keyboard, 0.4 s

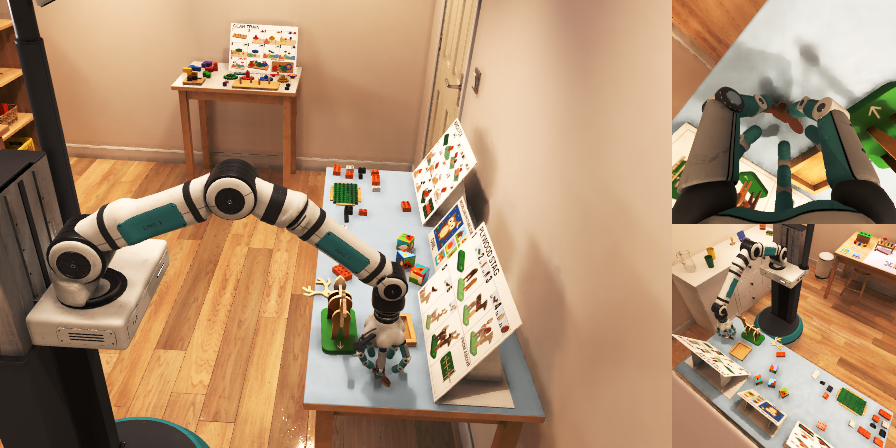R 159 1006 997, 0 100 0, 11 0 99, 58, tips 0 -36 147, 23 -7 147, 21 30 147, -23 31 147, -37 -12 147. Base. Camera 1048, 3 52 85, 100 -5 0

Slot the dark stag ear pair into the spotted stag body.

> a1 f22 w1
